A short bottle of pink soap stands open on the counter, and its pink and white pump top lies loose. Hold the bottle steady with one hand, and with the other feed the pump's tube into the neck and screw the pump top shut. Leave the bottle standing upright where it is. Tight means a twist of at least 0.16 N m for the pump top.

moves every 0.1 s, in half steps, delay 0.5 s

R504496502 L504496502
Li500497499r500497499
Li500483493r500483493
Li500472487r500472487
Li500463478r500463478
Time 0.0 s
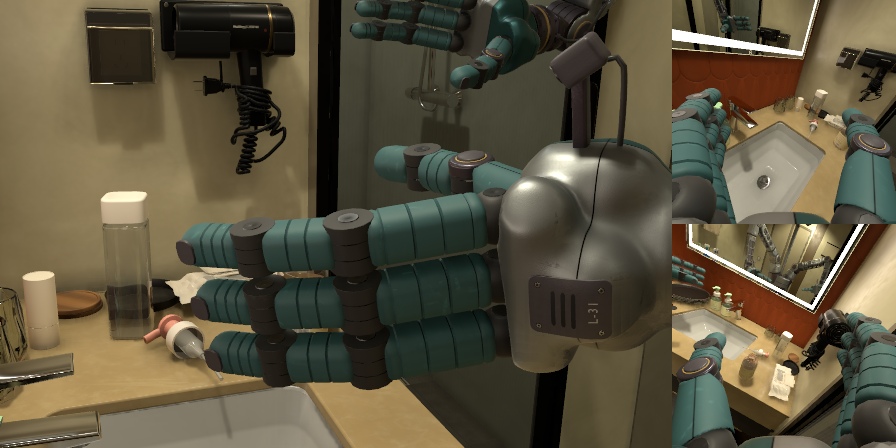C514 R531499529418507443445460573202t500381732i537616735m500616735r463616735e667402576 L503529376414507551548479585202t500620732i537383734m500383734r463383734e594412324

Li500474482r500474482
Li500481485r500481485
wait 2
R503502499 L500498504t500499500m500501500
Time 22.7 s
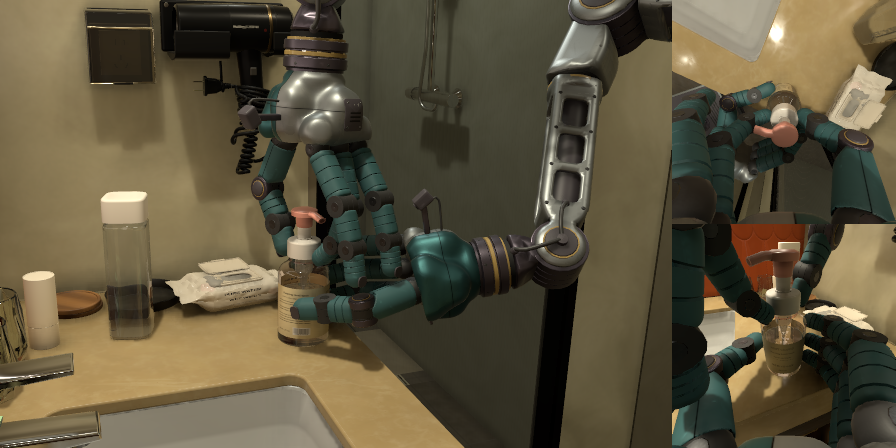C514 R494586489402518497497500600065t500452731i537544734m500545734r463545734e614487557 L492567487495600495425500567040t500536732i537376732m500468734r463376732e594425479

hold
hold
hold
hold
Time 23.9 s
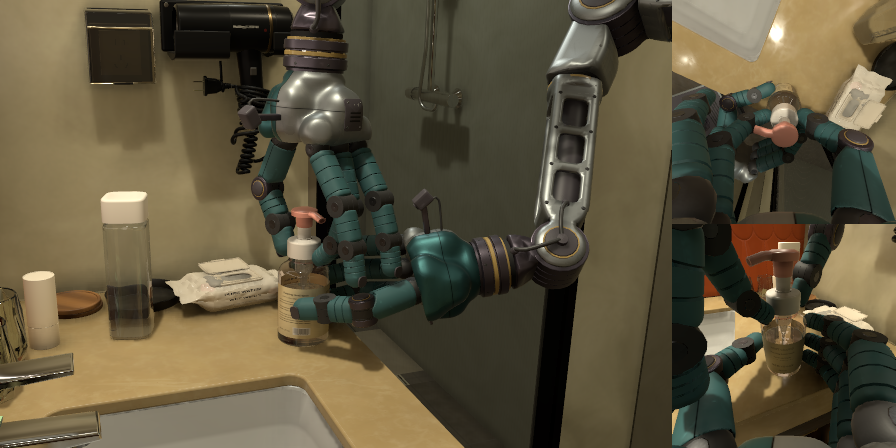C514 R494586489402518497497500600065t500452731i537544734m500545734r463545734e614487557 L492567487495600495425500567040t500536732i537376732m500468734r463376732e594425479

L503498499499574502500
L501498498501594503500
L503496499500606500500
L502496496501606498500
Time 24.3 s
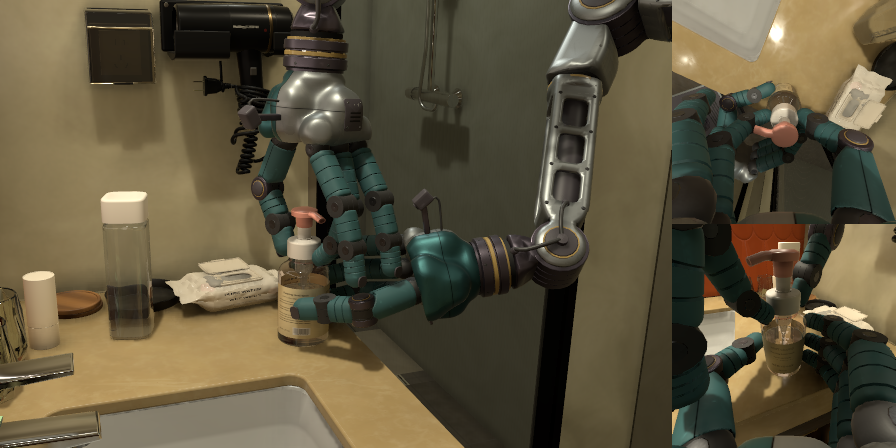C514 R494586489402518497497500600065t500452731i537544734m500545734r463545734e614487557 L492567487495600495425500567040t500536732i537376732m500468734r463376732e594425479

L501498498501606498500
L501496498503604499500
L503496499503602499500
L503496499503602497500
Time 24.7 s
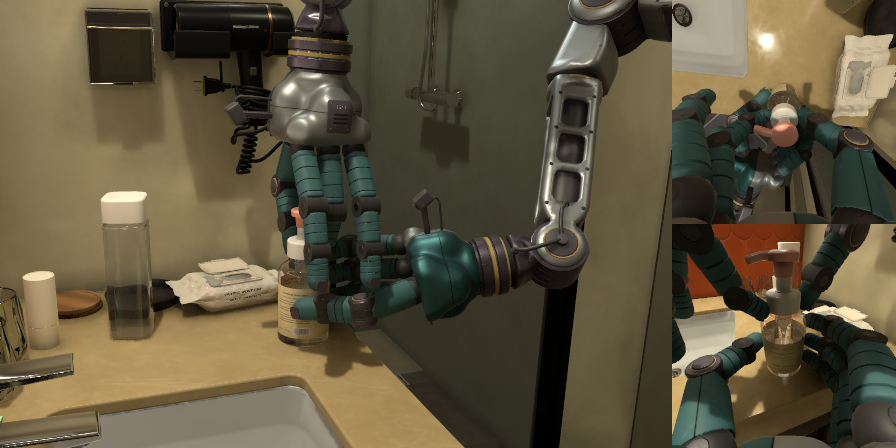C514 R494586489402518497497500600065t500452731i537544734m500545734r463545734e614487557 L492567487493600497464500593040t500536732i537376732m500468734r463376732e593420474

L501496498502604496500
L501498498501604498500
L503496499503604499500e463518455
L503496499503604499500
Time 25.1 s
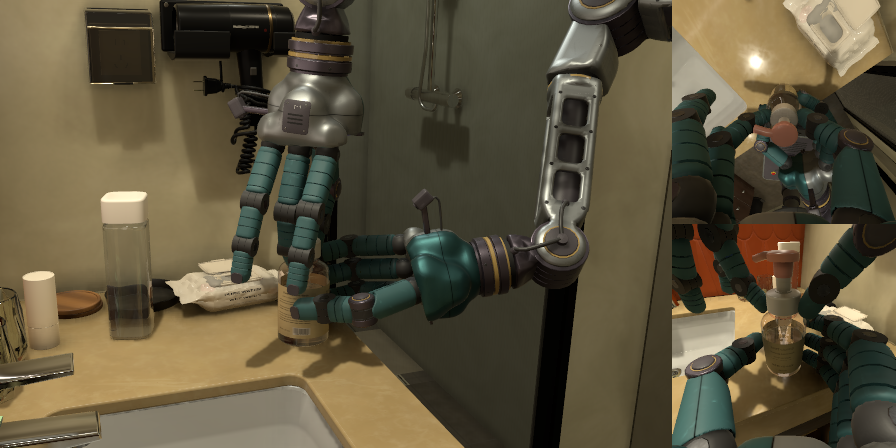C514 R494586489402518497497500600065t500452731i537544734m500545734r463545734e614487557 L492567487493600502539501592040t500536732i537376732m500468734r463376732e586413462

L503498499503604499500
L503498499501602498500
L503496499500588500500
L503496499499574502500t500493498m500512497
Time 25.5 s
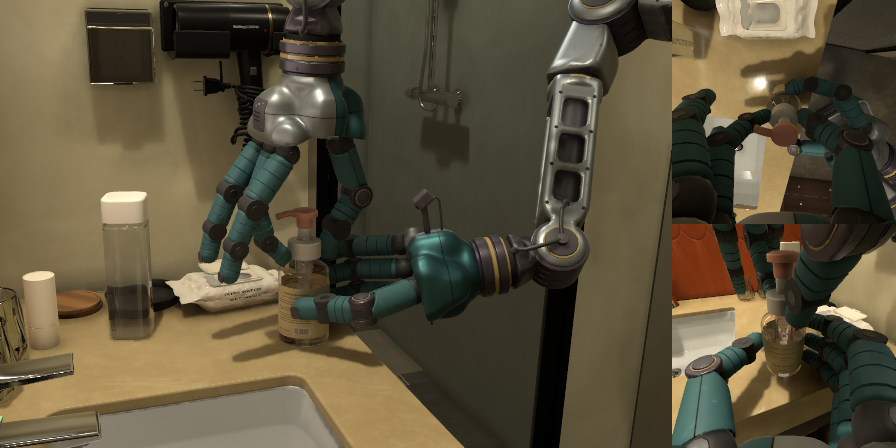C514 R494586489402518497497500600065t500452731i537544734m500545734r463545734e614487557 L492568487497600506591500542040t500536732i537376732m500468734r463376732e579412450

L503496499499550502500t500498499m500504499
L503496499500530500500t500501500m500499500
L503498499500506500500t500501500m500499500
L503498499500486500500t500502500m500499500
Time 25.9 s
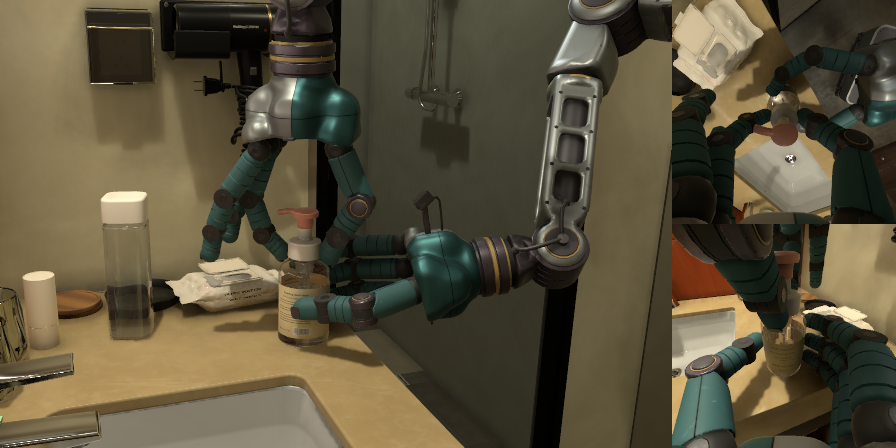C514 R494586489402518497497500600065t500452731i537544734m500545734r463545734e614487557 L493568487503600507595500468040t500536732i537376732m500468734r463376732e573414441

L504496500499460502500t500503500m500498500
L504494500497436501500t500506500i500493497m500495500r500493497
L504494500497410501500t500509500i500479488m500489499r500478488
L503494499498392499500i500474485r500470482
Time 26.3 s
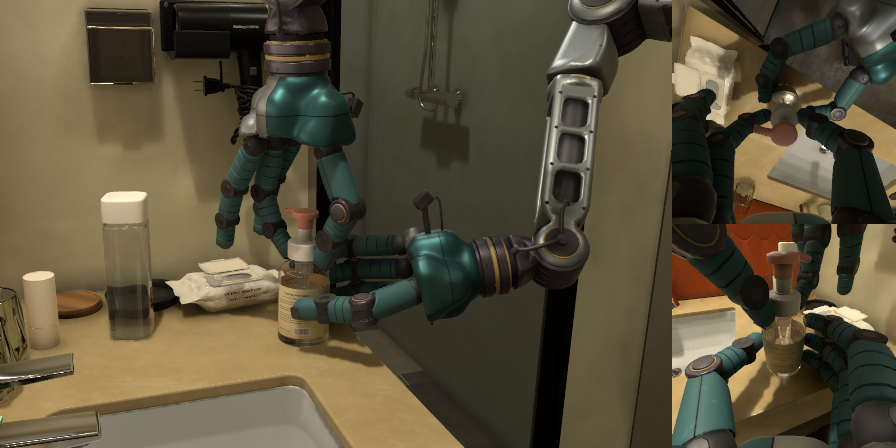C514 R494586489402518497497500600065t500452731i537544734m500545734r463545734e614487557 L493568487505600505575500433042t500537732i537376732m500466735r463376732e570416438

L504496502498384499500i500475484m500495500r500476485
L504496502498384499500i500481486r500482487
L504496502498384499500i500488490r500490492
R502496501 L502494501498384499500i500493494r500494495
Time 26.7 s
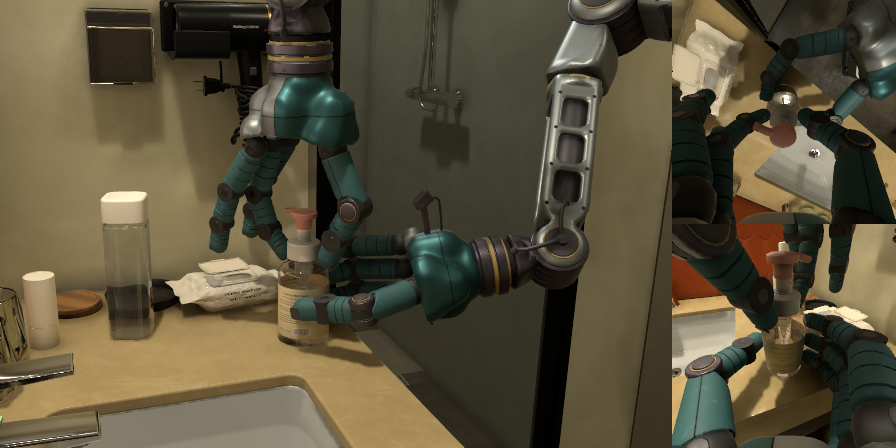C514 R494586489402518497496500600065t500452731i537544734m500545734r463545734e614487557 L493568487502600505592500460051t500541732i537372730m500462735r463372731e573414442

L504494502498386499500i500496497r500497497
L504496502498390499500
L502496501498390499500
L500496500498390499500r500499499
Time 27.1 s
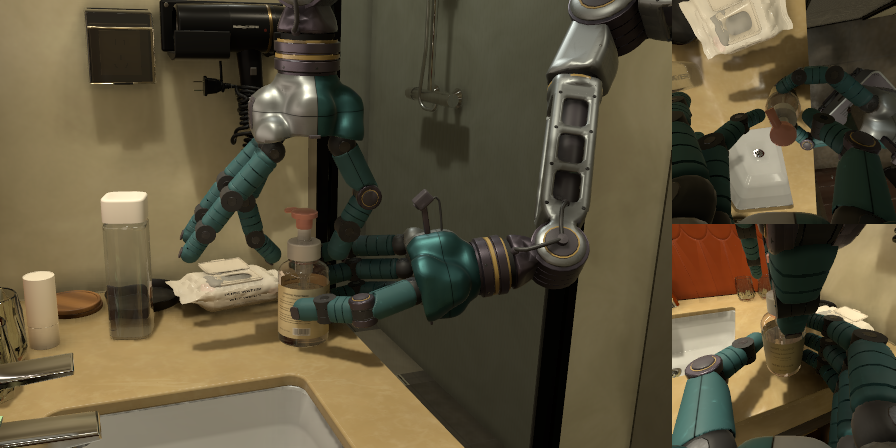C514 R494586489402518497497500600065t500452731i537544734m500545734r463545734e614487557 L493567487499600504595499531064t500547732i537344713m500455735r463342713e578413450

L500496500499390497500
L502496501499392497500t500498500m500502500
L502498496501404498500t500498499e511538538
L502498501500420500500t500495499i500503502m500507499r500504504
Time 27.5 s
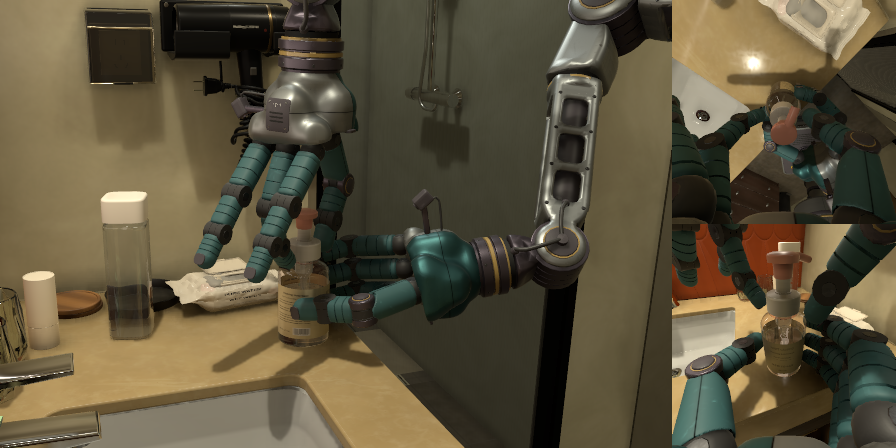C514 R494586489402518497497500600065t500452731i537544734m500545734r463545734e614487557 L493567487498600502542499591064t500547732i537335706m500455735r463337708e584415461

L501496498499444502500t500496500i500500499m500503500r500499500
L502496501500468500500t500492500i500499499m500508500
L502496496499488502500t500489500m500510500
Lt500497499i500501501m500505499r500501500
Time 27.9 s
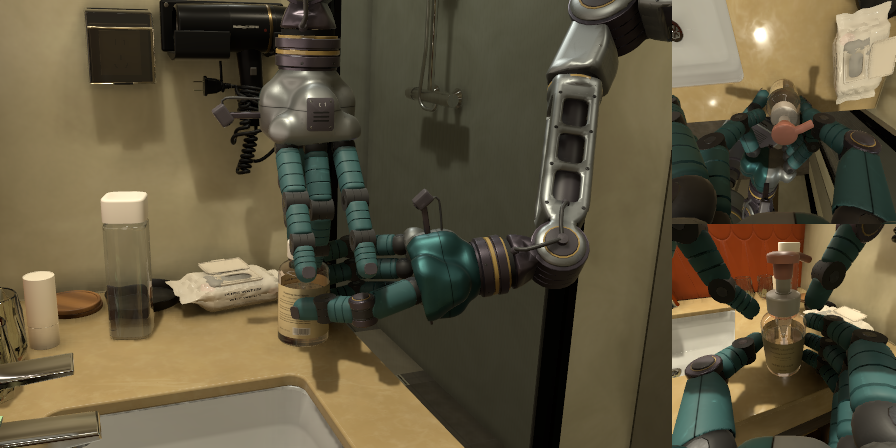C514 R494586489402518497497500600065t500452731i537544734m500545734r463545734e614487557 L493566487500600500464500593064t500547732i537336707m500455735r463336707e588420469

Lt500497499i500509508m500507498r500505504
L503496499500502500500t500495498i500510508m500511496r500510508
Li500510508m500510497r500509507
Lt500492498i500510508m500511497r500507505
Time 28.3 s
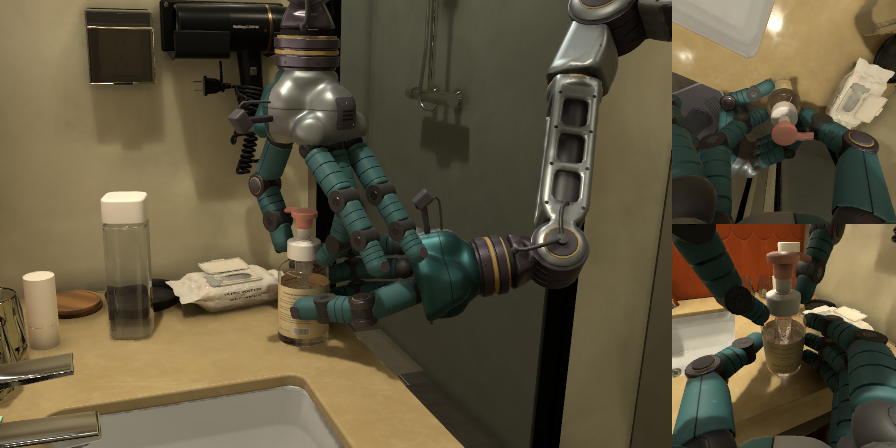C514 R494586489402518497497500600065t500452731i537544734m500545734r463545734e614487557 L493566487500600500427500568053t500542732i537337707m500461735r463336707e590424474

Li500510507r500504503
Li500511507r500501501
Li500511507m500511497r500500499
Li500511506
